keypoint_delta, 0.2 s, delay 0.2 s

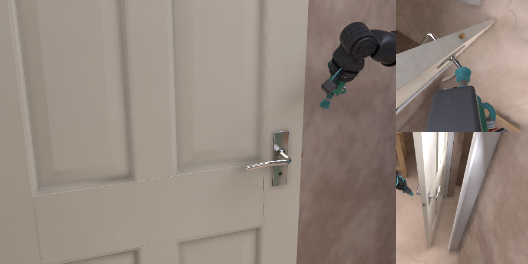R 303 439 1382, -27 90 35, 91 36 -22, 40. Camera 1586, -1 34 94, 100 2 0

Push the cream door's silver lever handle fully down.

R481540448467456527466460571
